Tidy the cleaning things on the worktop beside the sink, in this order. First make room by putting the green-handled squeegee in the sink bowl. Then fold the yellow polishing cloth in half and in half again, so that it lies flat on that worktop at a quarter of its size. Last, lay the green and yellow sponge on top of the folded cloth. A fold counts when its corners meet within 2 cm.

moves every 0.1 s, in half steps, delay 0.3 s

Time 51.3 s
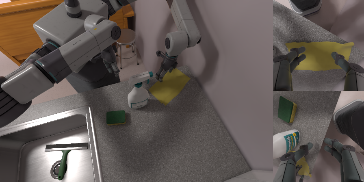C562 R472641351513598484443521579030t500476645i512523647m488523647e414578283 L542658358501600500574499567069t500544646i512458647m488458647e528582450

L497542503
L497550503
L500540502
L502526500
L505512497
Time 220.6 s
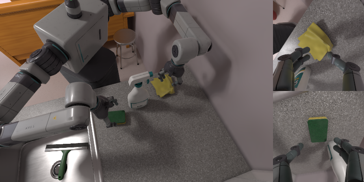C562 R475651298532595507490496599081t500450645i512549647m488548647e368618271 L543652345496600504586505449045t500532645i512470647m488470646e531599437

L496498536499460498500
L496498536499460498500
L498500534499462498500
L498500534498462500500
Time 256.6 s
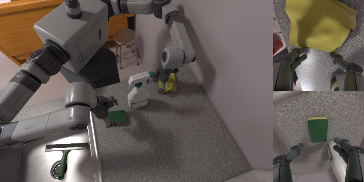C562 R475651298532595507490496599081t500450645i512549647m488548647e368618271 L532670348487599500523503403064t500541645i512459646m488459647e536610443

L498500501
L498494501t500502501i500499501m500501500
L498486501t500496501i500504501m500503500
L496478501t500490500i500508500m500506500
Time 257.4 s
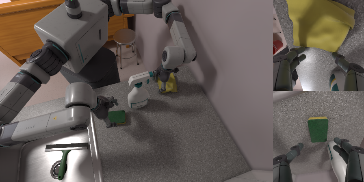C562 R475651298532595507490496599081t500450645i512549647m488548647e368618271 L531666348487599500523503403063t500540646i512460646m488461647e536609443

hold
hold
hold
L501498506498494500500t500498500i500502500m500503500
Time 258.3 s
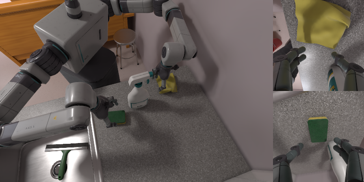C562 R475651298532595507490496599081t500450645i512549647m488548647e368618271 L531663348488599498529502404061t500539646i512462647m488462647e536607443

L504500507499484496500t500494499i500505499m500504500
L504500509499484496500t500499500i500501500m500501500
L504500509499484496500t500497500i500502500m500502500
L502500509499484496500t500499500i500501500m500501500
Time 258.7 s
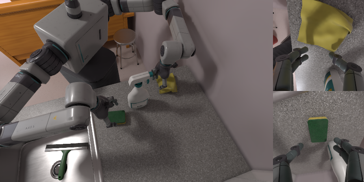C562 R475651298532595507490496599081t500450645i512549647m488548647e368618271 L532664349492600496540499408051t500535646i512467647m488467646e536606446

L503498507499484496500i500501500
L503500507497486497500t500501500
L503506507497488497500
L501514506499490498500
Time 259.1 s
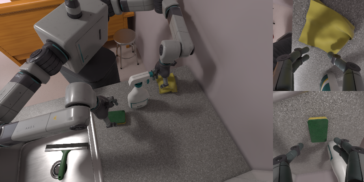C562 R475651298532595507490496599081t500450645i512549647m488548647e368618271 L533664350496600495550498413048t500533645i512468646m488468646e536606448

L501510504
hold
hold
hold
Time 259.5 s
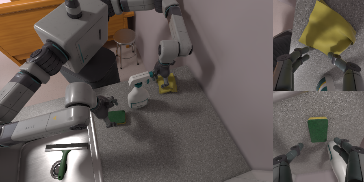C562 R475651298532595507490496599081t500450645i512549647m488548647e368618271 L533667351498600493556496417049t500534645i512468646m488468646e537606449

L497502503
L497506503
L499508504
L499506504
L497504503502500499500
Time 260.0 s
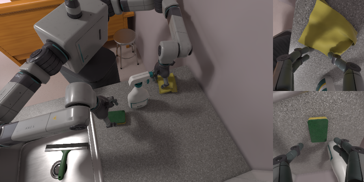C562 R475651298532595507490496599081t500450645i512549647m488548647e368618271 L533668351498600493556496417049t500534645i512468646m488468646e537606449

L498502501
L498500501
hold
hold
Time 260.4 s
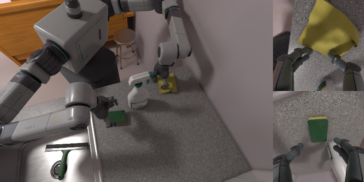C562 R475651298532595507490496599081t500450645i512549647m488548647e368618271 L533669351498600494556496417049t500534645i512468646m488468646e537607448

hold
L500498502
L500500502
hold
L499500504
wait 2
L500502502498500500500
L499502504496500499500i500499500
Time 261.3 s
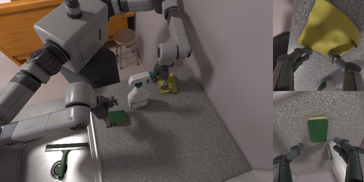C562 R475651298532595507490496599081t500450645i512549647m488548647e368618271 L533669351498600494556496417049t500534645i512468646m488468646e537607449

L499502504
Li500499501
Lt500499500
hold
hold
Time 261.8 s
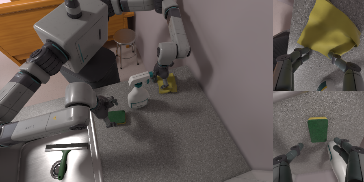C562 R475651298532595507490496599081t500450645i512549647m488548647e368618271 L533669351499600493556495417049t500534645i512468646m488468646e537607449

L500502500500502500500t500506500i500493501m500494500
L500504498500506500500t500510500i500490501m500493500
L501504496500508500500t500510500i500489501
L499504498500508500500t500508500i500489501
L499504498500506500500t500502500i500490501m500498500
L498502500t500499500i500491501
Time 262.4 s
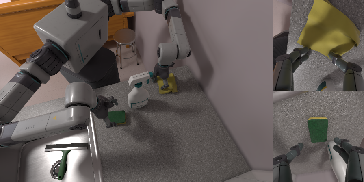C562 R475651298532595507490496599081t500450645i512549647m488548647e368618271 L533669350498600493554495416056t500537645i512465646m488464646e537607448

L498498501t500497500
L497492503i500501500m500502500
L495482503t500495500i500507500m500505500
L493470503t500492499i500511499m500508499
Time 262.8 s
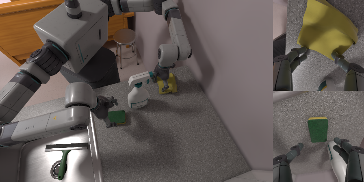C562 R475651298532595507490496599081t500450645i512549647m488548647e368618271 L533669349498600494551496414066t500543645i512459647m488460646e537607447

L494464501i500509499
L496464501t500503500i500497500m500496500
L498476501
hold
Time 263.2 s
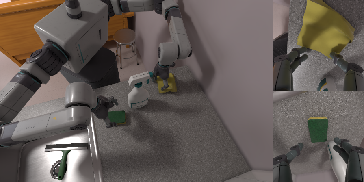C562 R475651298532595507490496599081t500450645i512549647m488548647e368618271 L533667349498600494551496414057t500538645i512463647m488464646e536606447

hold
Li500499500
L499498504t500497500i500503500m500503500
L499498506500492500500t500491500i500509500m500509500
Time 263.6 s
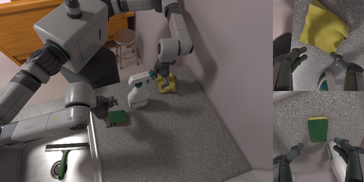C562 R475651298532595507490496599081t500450645i512549647m488548647e368618271 L532662349498600494551495414063t500541645i512460647m488461646e536604447

L498498508502482500500t500488500i500512500m500512500
L498496508502472500500t500488500i500512500m500512500
L498496510501464502500t500488500i500512500m500512500
L499496512501460502500t500499500i500501500m500501500
L499496512502460500500t500494499i500505499m500504499
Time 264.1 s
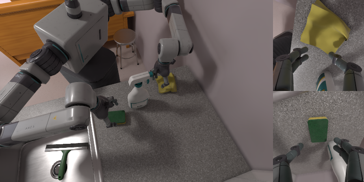C562 R475651298532595507490496599081t500450645i512549647m488548647e368618271 L532662349498600494558496418046t500532645i512469647m488469646e536604447

L500496510502460500500t500496500i500504500m500503500
L500496510502460500500
L499496512502460500500t500497500i500504500m500504500
L499496512502458500500t500498500m500501500
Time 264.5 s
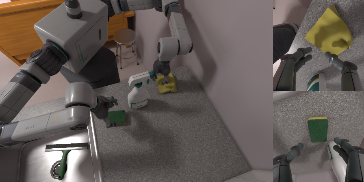C562 R475651298532595507490496599081t500450645i512549647m488548647e368618271 L532662351499600495578498437032t500524645i512476646m488476646e536603449

L499498512502460500500t500492498i500506499m500505499e498490501
L499498512502460500500t500499500i500501500m500501500
L499496512500460500500t500495499i500504499m500504499
L499496512500460502500t500504501i500498500m500500501
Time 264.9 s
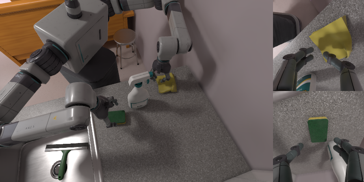C562 R475651298532595507490496599081t500450645i512549647m488548647e368618271 L532662353500600496593499463023t500520645i512480647m488479646e536601450

L499498512501460502500t500503501
L498498510502460500500i500498501m500499501
L498500510502460500500
L498500510502460500500
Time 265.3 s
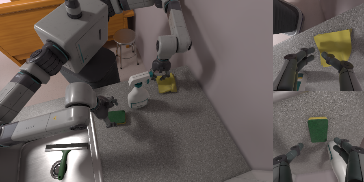C562 R475651298532595507490496599081t500450645i512549647m488548647e368618271 L533662355500600497600500491018t500517645i512482646m488482646e536600451

L499500512502460500500
L499500512502460500500
L499502512502460500500
L499502512501460502500
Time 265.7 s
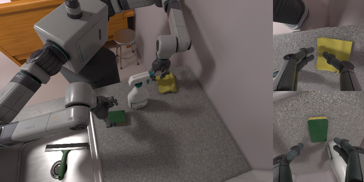C562 R475651298532595507490496599081t500450645i512549647m488548647e368618271 L532662356500600499598500519022t500520646i512481647m488481647e536599452

L499502512501460502500
L499502512502460500500
L500502510502460500500e498494501
L500500510502460500500e497492503
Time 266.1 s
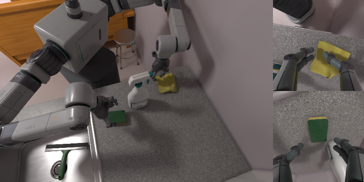C562 R475651298532595507490496599081t500450645i512549647m488548647e368618271 L532663358500600500588500547022t500520646i512481647m488481647e536598453

L499500512502462500500
L497504512502462500500
L500506508500470500500
L499508506500480500500
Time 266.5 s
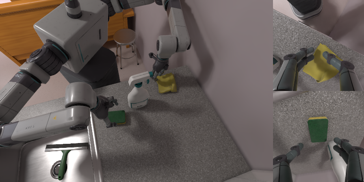C562 R475651298532595507490496599081t500450645i512549647m488548647e368618271 L532663360499600501574500568022t500520646i512481647m488481647e535597454

L499506506500490500500
hold
hold
hold
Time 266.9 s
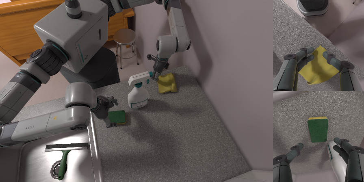C562 R475651298532595507490496599081t500450645i512549647m488548647e368618271 L532666361499600502557499582022t500520646i512481647m488481647e535597454

L500504502499502504500
L500512500501502506500
L500514500500502508500
L500512500501502506500
L500508502501502506500
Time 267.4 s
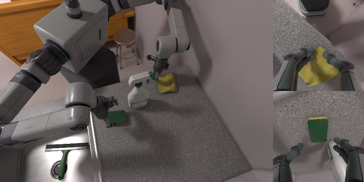C562 R475651298532595507490496599081t500450645i512549647m488548647e368618271 L532667361497600502557500582022t500520646i512481647m488481647e536598454

L500506502
hold
hold
Lt500501500
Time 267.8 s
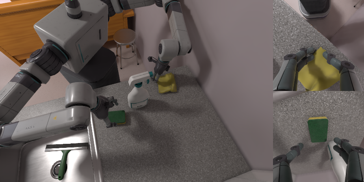C562 R475651298532595507490496599081t500450645i512549647m488548647e368618271 L532669361493600502558502582022t500520645i512481647m488481647e536600454

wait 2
L498502501505496497500
L498502501507494496500
L500502502505496495500t500501501m500499500
hold
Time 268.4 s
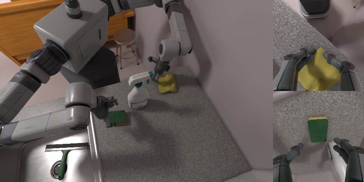C562 R475651298532595507490496599081t500450645i512549647m488548647e368618271 L532669361493600503558502582022t500520645i512481647m488481647e536600453

hold
L498502501500496500500t500498500i500503499m500502500
L496502499502492500500t500498499m500501500
L494502499502492500500t500493498i500506498m500505499
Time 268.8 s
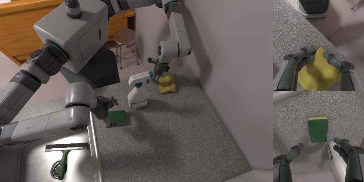C562 R475651298532595507490496599081t500450645i512549647m488548647e368618271 L532669361495600506556498583022t500520645i512481647m488482646e536599451

L494500499500494500500t500488496i500509498m500508498
L498496501t500488496i500509498m500508498
L500488502500498500500t500491497i500507498m500507498
L499482504t500494499i500505499m500505499
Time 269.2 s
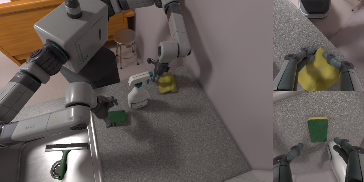C562 R475651298532595507490496599081t500450645i512549647m488548647e368618271 L532670360495600506552497585014t500516644i512485646m488485645e535599450

L498482501t500498501i500502500m500502500
Lt500502502i500500501m500500501
L500494502
Lt500503501i500499501m500499501
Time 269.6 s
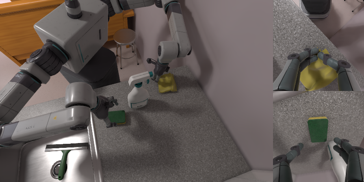C562 R475651298532595507490496599081t500450645i512549647m488548647e368618271 L532668360495600506551498586000t500505641i512493644m488492644e535598450

Lt500503501i500498501
Lt500503501i500498501m500498501
Lt500502502
Lt500502501
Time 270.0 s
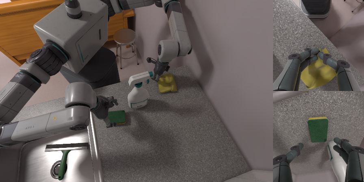C562 R475651298532595507490496599081t500450645i512549647m488548647e368618271 L532667360494600506551498586000t500508643i512492645m488491645e535598450

Li500499501m500499501
Lt500505501i500495501m500496501
hold
L501498504499502498500
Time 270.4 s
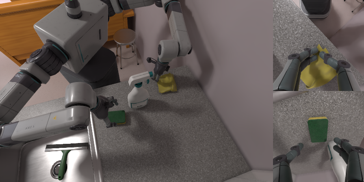C562 R475651298532595507490496599081t500450645i512549647m488548647e368618271 L532667360495600506551498586004t500511645i512490646m488489646e535598450

L503496505496504493500i500498500m500498500
L505494503495504488500t500501500
L507494504493506486500i500499500
L507494504493506486500
L507494504493506486500
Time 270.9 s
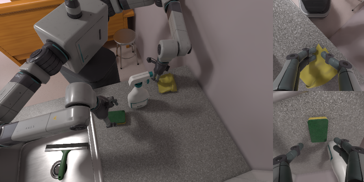C562 R475651298532595507490496599081t500450645i512549647m488548647e368618271 L532667360498600504552497585012t500515646i512486647m488486647e535597451

L509494504495506486500
L509494506495506486500
L509494506493506488500
L507494504493506488500
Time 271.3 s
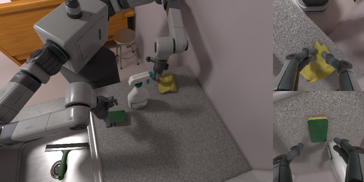C562 R475651298532595507490496599081t500450645i512549647m488548647e368618271 L534666360508600500556496583013t500516645i512485647m488485646e535595454

L507496504493506486500
L507496504495506486500
L507494504493506486500
L507494504493506486500e496486509
